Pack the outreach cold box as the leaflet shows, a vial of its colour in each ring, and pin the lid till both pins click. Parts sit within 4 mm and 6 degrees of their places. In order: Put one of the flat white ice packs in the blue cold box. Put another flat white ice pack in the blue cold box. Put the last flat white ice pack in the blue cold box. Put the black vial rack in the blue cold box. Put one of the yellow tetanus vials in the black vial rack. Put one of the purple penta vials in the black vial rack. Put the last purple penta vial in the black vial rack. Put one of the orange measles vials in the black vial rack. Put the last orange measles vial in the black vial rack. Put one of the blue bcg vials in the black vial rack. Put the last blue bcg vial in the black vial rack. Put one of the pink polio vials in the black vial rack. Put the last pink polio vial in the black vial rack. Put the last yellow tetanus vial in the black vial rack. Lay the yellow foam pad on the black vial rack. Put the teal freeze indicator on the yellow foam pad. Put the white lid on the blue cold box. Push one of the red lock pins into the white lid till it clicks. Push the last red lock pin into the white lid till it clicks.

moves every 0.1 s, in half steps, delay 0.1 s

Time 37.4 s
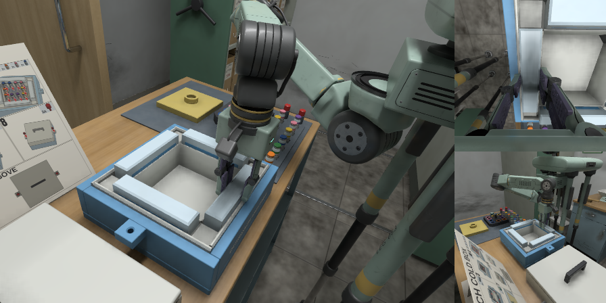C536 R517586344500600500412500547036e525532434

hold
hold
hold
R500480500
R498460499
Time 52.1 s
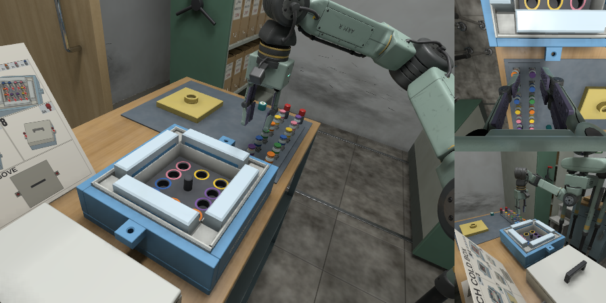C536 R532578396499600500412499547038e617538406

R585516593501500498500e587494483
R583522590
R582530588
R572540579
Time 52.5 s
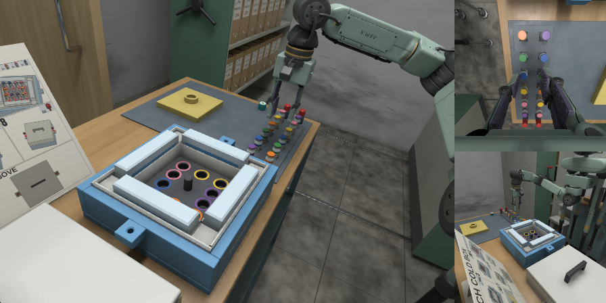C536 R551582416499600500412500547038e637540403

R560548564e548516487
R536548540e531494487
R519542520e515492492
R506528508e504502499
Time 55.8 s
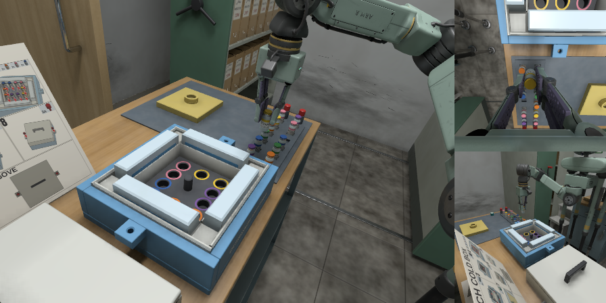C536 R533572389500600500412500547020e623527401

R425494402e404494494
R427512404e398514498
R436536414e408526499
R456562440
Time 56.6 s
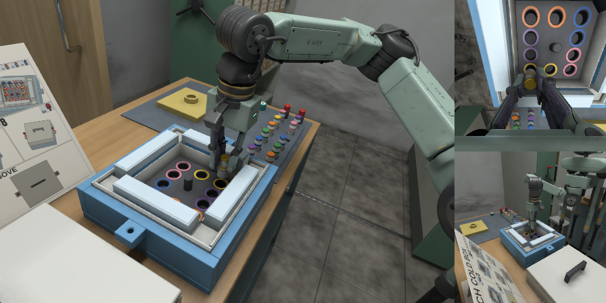C536 R512588362500600500412500547020e592535403

R499516502
hold
hold
hold
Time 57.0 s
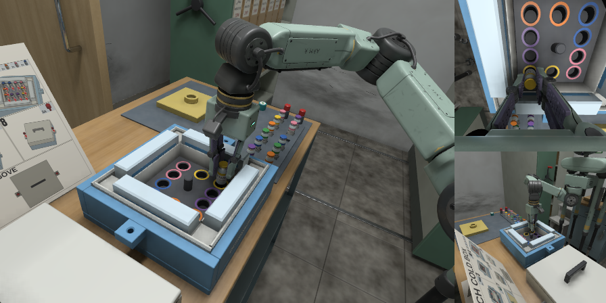C536 R512590362500600500412500547020e592536403

R502502501
R499506502
R499514502
R500520500
R501524498
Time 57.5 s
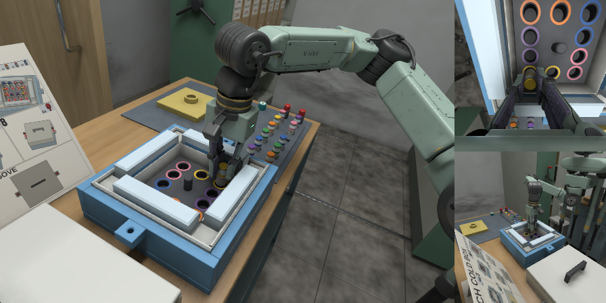C536 R512592362500600500412500547020e592536403

R500522500
R500516500
R499508502500500500514
R499502502500500500508
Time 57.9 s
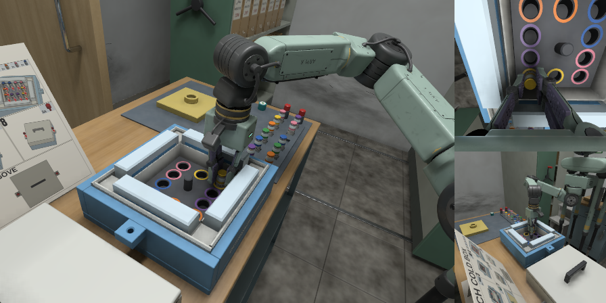C536 R512596362500600500412500547020e592538404

hold
R500500500
hold
hold
R500480500
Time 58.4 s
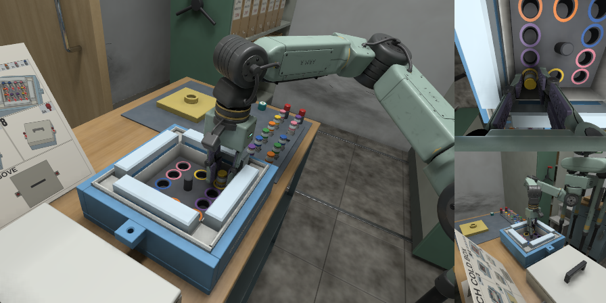C536 R512596362500600500412500547028e592539404

R502454501
R504424507
R509406517500500500510
R527426550
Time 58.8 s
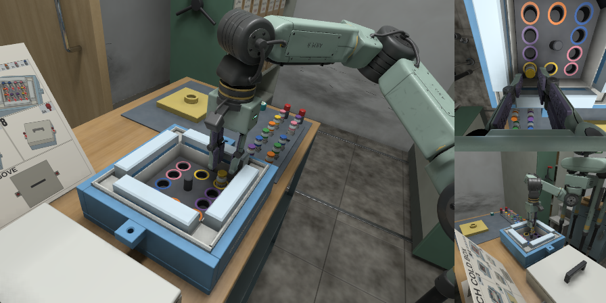C536 R512584363500600500412500547028e593534403

R543460584
R551494606
R553520606
R550538597
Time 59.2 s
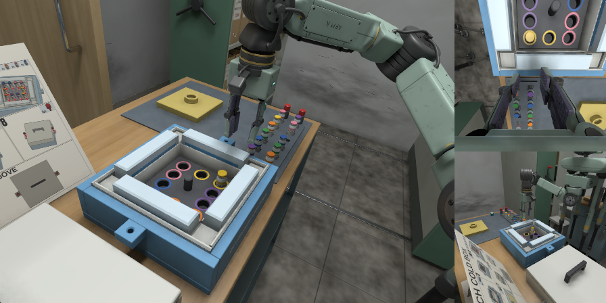C536 R523578384499600499412500547038e609535405

R547546592
R536554574
R523554549
R513546525
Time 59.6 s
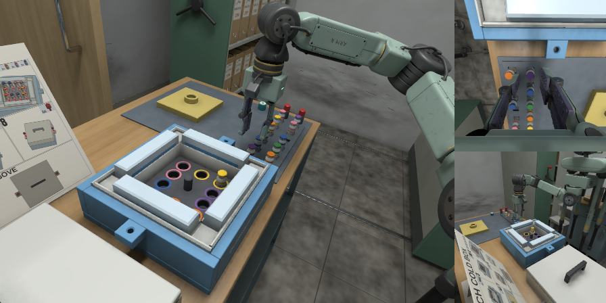C536 R531589399500600499412500547038e620543407

R507536511
R501520502
R499512502
hold
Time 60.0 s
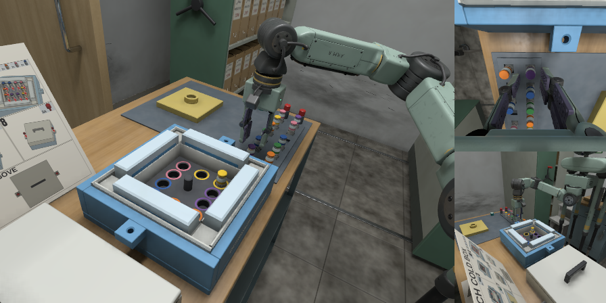C536 R532594401500600500412500547038e621546408

hold
hold
R501508498
R499516498
R498524499
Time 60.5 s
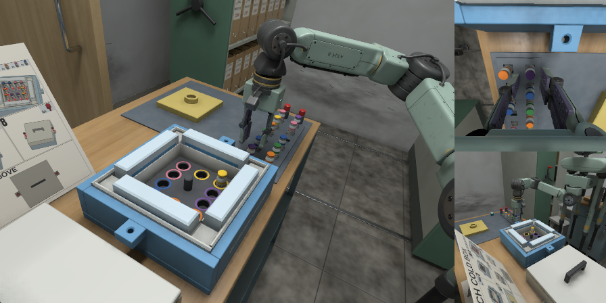C536 R532595401500600500412500547038e621546408

R500528500
R500530500
R500528500500500500477
R500520500
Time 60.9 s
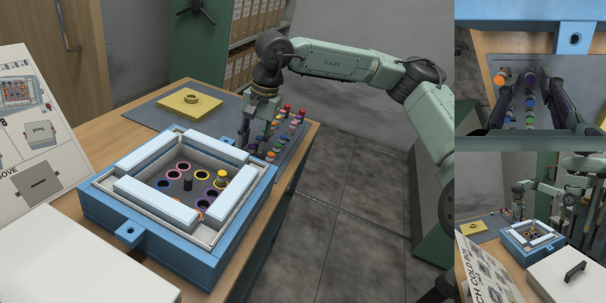C536 R531602401500600500412500547038e621549409

R500510500
hold
hold
hold
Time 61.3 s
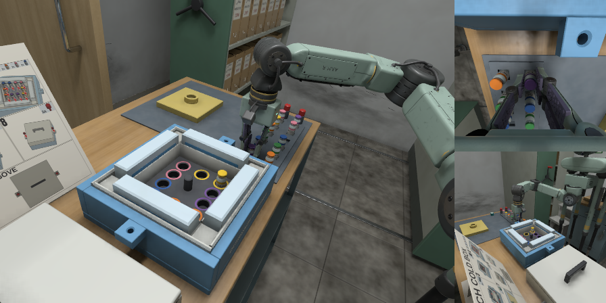C536 R531604400500600500412500547021e621550409

R500480500
R500454500500500500493
R500420500
R497398495
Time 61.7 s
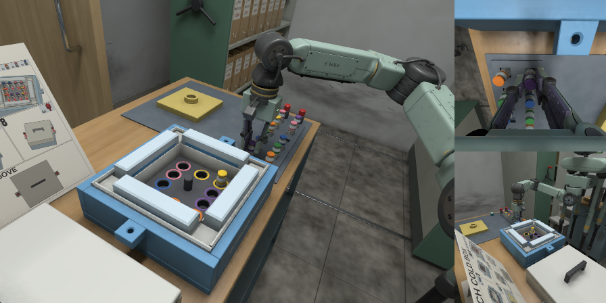C536 R531599401500600500412500547020e621548408

R486394471500500500504
R471408443
R455434413
R445464393
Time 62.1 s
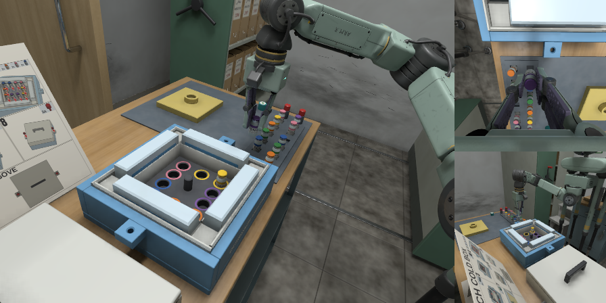C536 R528578395499600500412500547020e616537406

R440486383
R441498386500500500500
R445516391
R449536399
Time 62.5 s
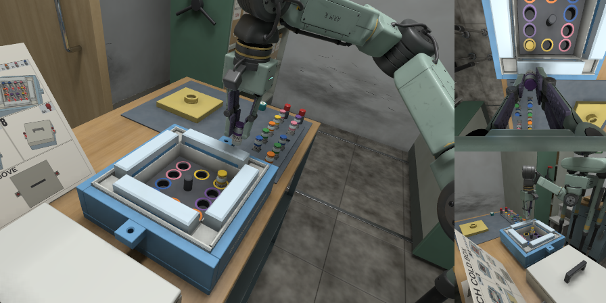C536 R516573371500600501412500547020e599530402

R463556424
R477566458
R491560481
R497540495
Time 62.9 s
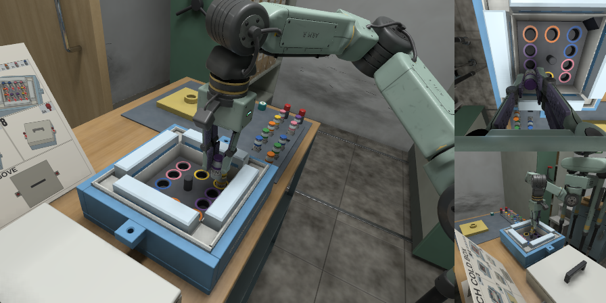C536 R508584355501600501412500547020e585531399

R500524500
R502514501
hold
hold
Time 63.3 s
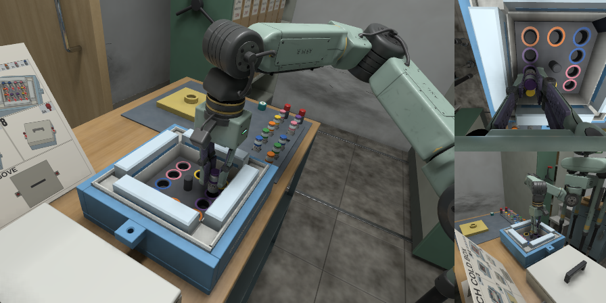C536 R507590354500600500412500547020e585534400

hold
R498502499
R499506498
R501514498
R501522498
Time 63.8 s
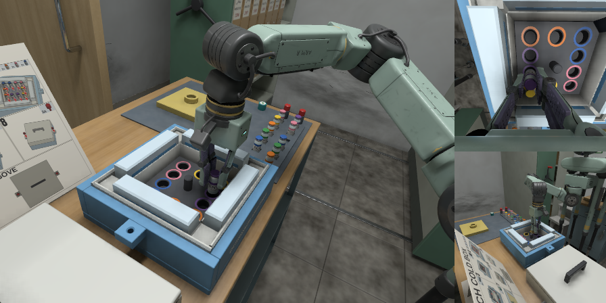C536 R507591354500600500412500547020e585534400

R500526500
R500524500
R500516500
R500508500500500500514
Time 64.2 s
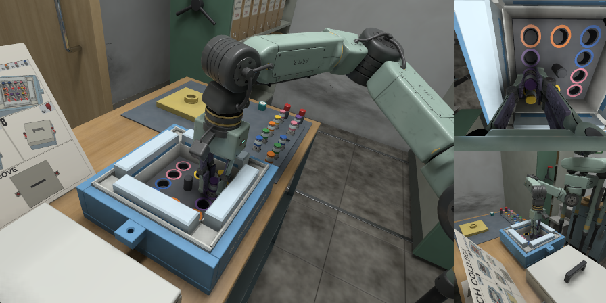C536 R507596354500600500412500547020e584537401

R500504500500500500508
hold
hold
hold
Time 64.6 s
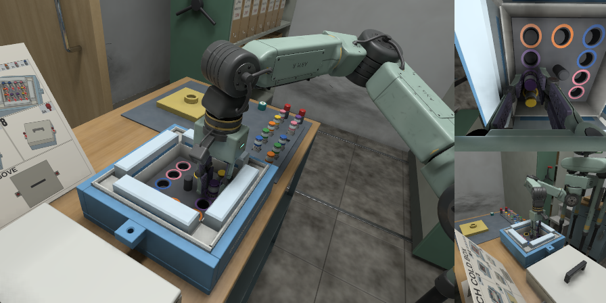C536 R507597354500600500412500547028e584537401

hold
R500478500
R501452502
R503418505
R509400513
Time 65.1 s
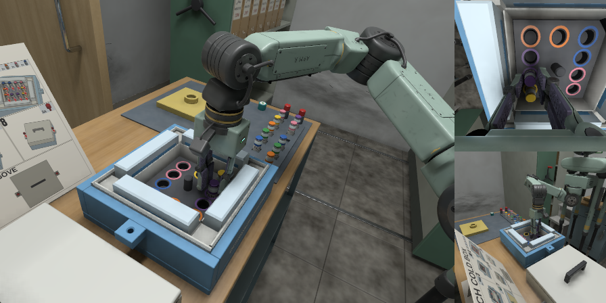C536 R508592354500600500412500547028e585535401

R529412542
R552444575500500500510
R567476596
R571500601
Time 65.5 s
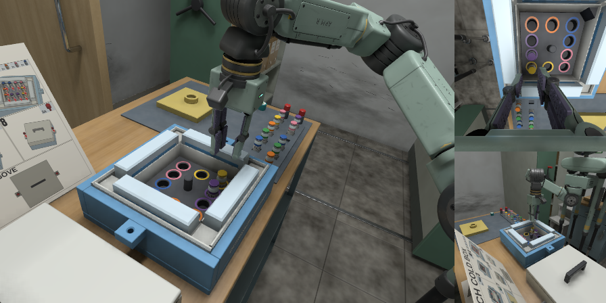C536 R514574363499600500412499547028e595529401

R570514605
R570518605
R569518603
R570518605
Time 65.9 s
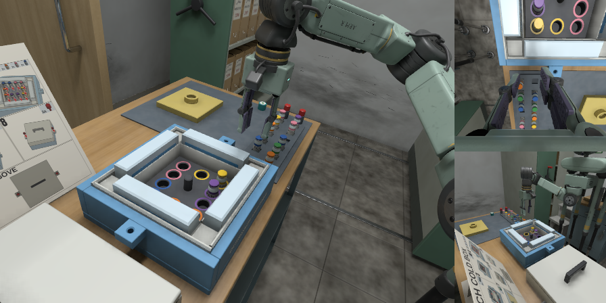C536 R529576384499600500412499547038e615535405

R572518608e579518495
R572520608e576494484
R570518605e568492481
R568516605
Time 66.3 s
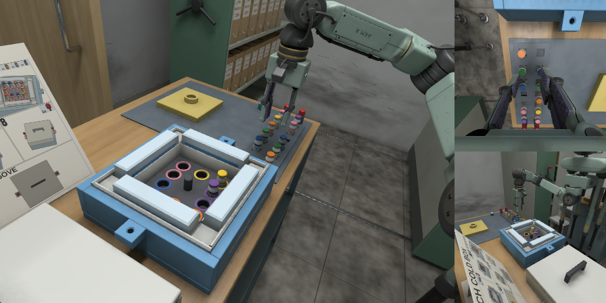C536 R545580407499600500412500547038e633539404

R570518607
R568520605
R568522605
R564524597e523502492
